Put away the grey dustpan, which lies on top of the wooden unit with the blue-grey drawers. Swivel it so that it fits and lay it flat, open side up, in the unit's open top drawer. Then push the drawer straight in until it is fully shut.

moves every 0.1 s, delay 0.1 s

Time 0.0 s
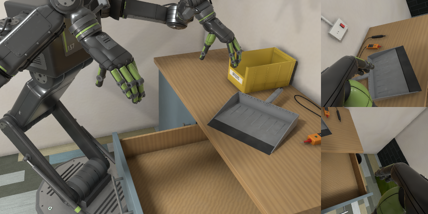C534 R478591409500600500589500455096t515488623i521606624m504606625r487607622l472604602e399583388 L551609487500600500411500545096t515512623i521394624m504394625r487393622l472396602e519596566

R499499501 L499499501
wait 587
R500503502e501504500 L500503501e500504500
R500510502e501511500 L500510501e500511500
R499516501e501518500 L499517502e500518500
R499521501e500522500 L499522501e500523500
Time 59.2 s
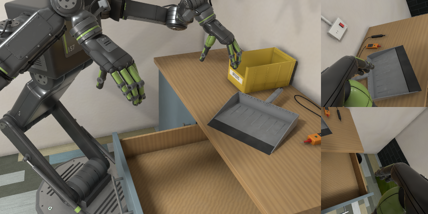C534 R478593409500600500589500455096t515488623i521606624m504606625r487607622l472604602e399586388 L551612487500600500411500545096t515512623i521394624m504394625r487393622l472396602e519599566

R499526501e498525500 L499526501e499526501
R499522501e499522500 L500522501e500522500
R499520501e500521500 L500519501e500521500
R500520501e501522500 L499521501e500522500
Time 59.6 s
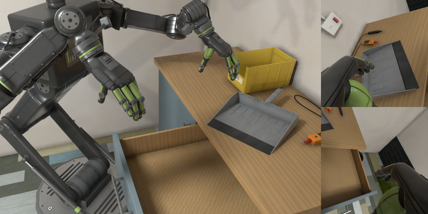C534 R478604409500600500589500455096t515488623i521606624m504606625r487607622l472604602e399595388 L551622488500600500411500545096t515512623i521394624m504394625r487393622l472396602e519609566

R500520501e501522500 L499521501e500522500
R500519501e501521500 L500519501e500521500
R499519501e501521500 L500518501e500520499
R499519501e500521500 L499519501e500520500
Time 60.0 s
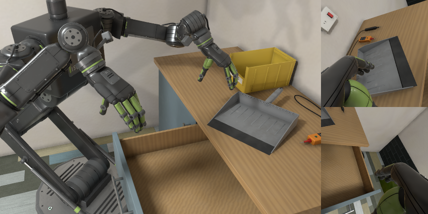C534 R478613409500600500589500455096t515488623i521606624m504606625r487607622l472604602e399605388 L551632488500600500411500545096t515512623i521394624m504394625r487393622l472396602e519618566

R499519501e501520500 L499519501e500520500
R499516501e502519500 L499517501e500519499
R500511501e503516500 L500511501e501516498
L500504501
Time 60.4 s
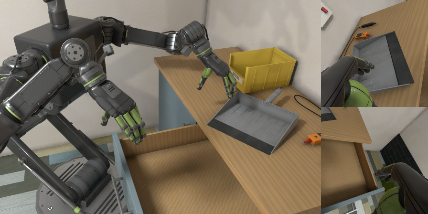C534 R477622409500600500589500455096t515488623i521606624m504606625r487607622l472604602e399614388 L551640488500600500411500545096t515512623i521394624m504394625r487393622l472396602e519627566

hold
hold
hold
R499500501
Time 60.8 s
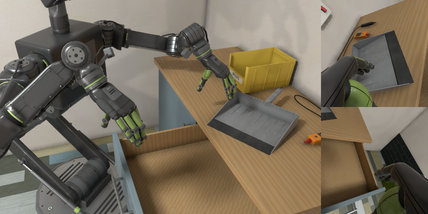C534 R478623409500600500589500455096t515488623i521606624m504606625r487607622l472604602e400616388 L551641488500600500411500545096t515512623i521394624m504394625r487393622l472396602e519629566

hold
hold
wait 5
R498502501500499499500 L502499502
R497505500500498497500 L505499502500501499500t500499500r500502500l500501501
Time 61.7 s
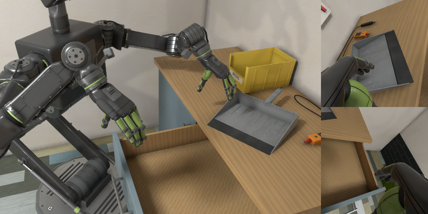C534 R478623409500600500589500455096t515488623i521606624m504606625r487607622l472604602e399616388 L551641488500600500411500545096t515512623i521394624m504394625r487393622l472396602e519629566

R495509499499497496500 L508498503t500495502i500503501m500502500
R493513498499495495500 L512497503499502499500t500497501m500503500r500503500l500502501
R490519497500493492500 L517496504499502498500
R488523496500492490500 L521496505499503498500t500498500i500503500m500504500r500503500l500502501
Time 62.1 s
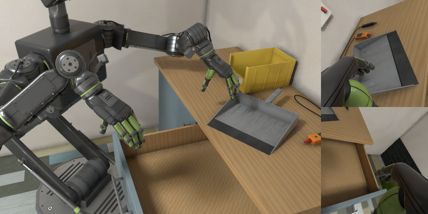C534 R476627408506600499591495459096t515488623i521606624m504606625r487607622l472604602e392618387 L555641488501600500412501547096t515509624i521397625m504396625r488396622l472397603e519629567

R486526495499491489500 L524497506499503498500t500494501i500503501m500501500
R486529495499490488500 L526499506499503497500t500497500i500503500m500504500r500504500
R485530496499489487500 L528499507499504497500t500494501i500504501m500502500l500502501
R485530496499489487500 L528499508499504497500t500486502i500508501m500505500r500505500l500504502
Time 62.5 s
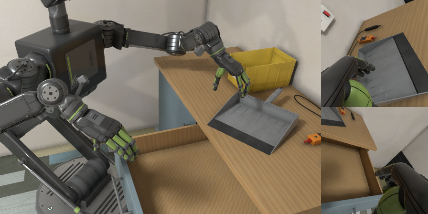C534 R471639405522598500594479472096t515488623i521606624m504606625r487607622l472604602e367617391 L566640490504600499414504551090t515504625i521400626m504399625r488399622l472399604e520628568

R485530495499489487500 L528499507498504497500t500498500i500499500m500501500r500503500
R486528494500490488500 L527499506499503497500t500491500i500503500m500503500r500504500l500504502
R490518496500493492500 L519499504499502498500t500505498i500500499m500504500
R494509498500496495500 L509500502t500504499
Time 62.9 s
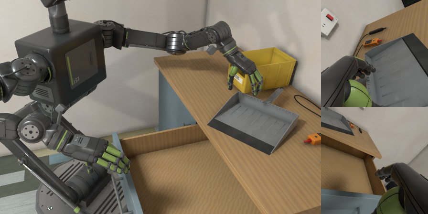C534 R465652403539592504592462488096t515488623i521606624m504606625r487607622l472604602e350605400 L578640493508600497417508556079t515496626i521404626m504402625r488404622l472403606e520626567

R497505499500498497500 L505500502500501499500i500501499
R496504498500499498500 L504499502t500489500i500504500m500503500
R494504496500500498500e502481503 L504499502499500499500t500501500i500499500m500501500
R494504496500500498500e509467502 L505499502499500499500t500503500i500499500
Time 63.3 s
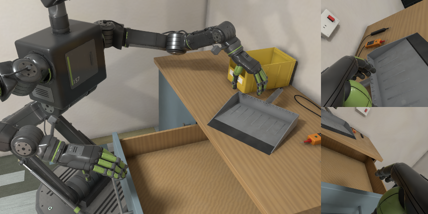C534 R464656402544590506590457492096t515488623i521606624m504606625r487607622l472604602e348603401 L582640493509600497418509557075t515497625i521407626m504407625r488405622l472405607e520626567

R498505501499498498500e518463499 L505500503m500499500
R501505503499497498500e520471498 L505500502500501499500
R500506503500497498500 L505500502
R498505501500497497500 L504498502
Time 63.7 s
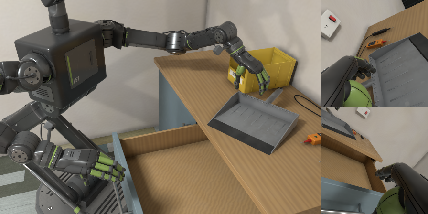C534 R463658401547588506588454494096t515488623i521606624m504606625r487607622l472604602e354589401 L584641494510599496419510557078t515500625i521406626m504407625r488405622l472405607e520626566

R496505500500498497500 L504498502499501499500i500501500m500502500r500502500l501502501
R493513498500496495500 L511500503499502499500t500497500i500502500r500503500
R488523495499492491500 L522502505499503498500t500501500i500500499m500501500r500501500l500501500
R485530494499489488500 L527503505499503497500t500498500i500504500m500503500r500503500l500503501
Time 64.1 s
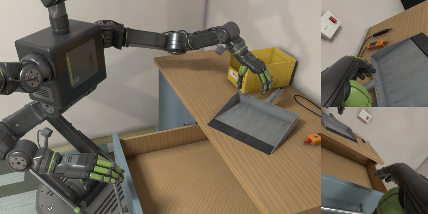C534 R461662401551585508586449499096t515488623i521606624m504606625r487607622l472604602e357588400 L588641494511599495420512559077t515499625i521407626m504408625r488407622l472406608e520625566

R485532494499489488500 L528504506499503497500t500498499i500505500m500505500r500505500l500503501
R486530495499490489500 L525504506499504497500
R487526495499491490500 L523503507499503497500t500497500i500503500m500503500r500503500l499500500
R489521496500492491500 L520502506499502498500t500497500m500501500
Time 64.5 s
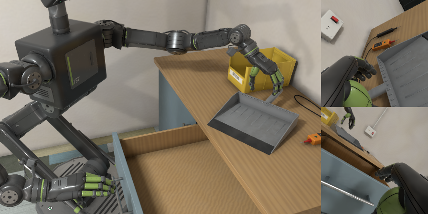C534 R456675398564575516574434513096t515488623i521606624m504606625r487607622l472604602e359600396 L600643496514599493424515563070t515497624i521412625m504412625r488412621l473412609e520623561

R492516497500494493500 L516502505500502498500t500491500i500505500m500503500r500501500l500499500
R495511498499496495500 L511502503t500499500i500501500m499500500r500501500
R496508499499497497500 L507501503500501499500t500499500m500501500l499497499
L504500502
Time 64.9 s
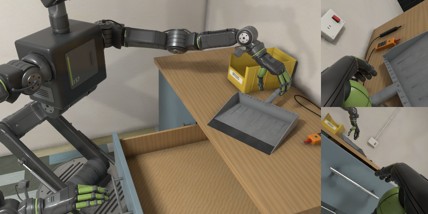C534 R452683396570568522565426520096t515488623i521606624m504606625r487607622l472604602e359612394 L607644498516598493426517565061t515491624i521416625m504415625r488413621l473412610e520619555

R499500501 L501499502l500500499
Ll500501500
hold
hold
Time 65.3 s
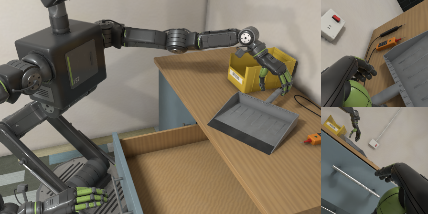C534 R451684396571567523564426521096t515488623i521606624m504606625r487607622l472604602e359614394 L608644498516598492427517566062t515492624i521415625m504415625r488414621l472412609e520618554

hold
R500498501
R500497501 L499498502
R500497501500500499500
hold
L500499502
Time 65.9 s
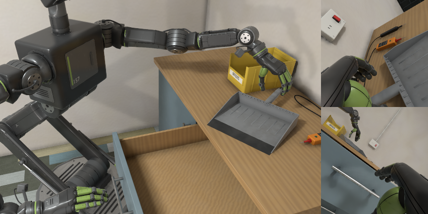C534 R452684396571567523564426521096t515488623i521606624m504606625r487607622l472604602e359613394 L608644498516598493427517566062t515492624i521415625m504415625r488414621l472412609e520619554

hold
hold
hold
hold
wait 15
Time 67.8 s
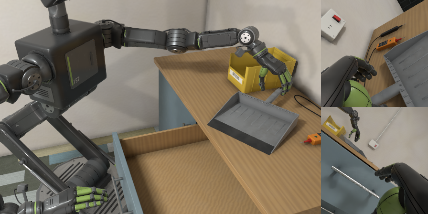C534 R452684396571567523563425521096t515488623i521606624m504606625r487607622l472604602e359614394 L608644498516598493427517566062t515492624i521415625m504415625r488414621l472412609e520618554

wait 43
L499502501i500501500r500501500l500501500
L499505500t500499500r500502500l500502500
L499509500t500494500i500503500m500502500
L499513500t500497500m500503500r500503500l500502500
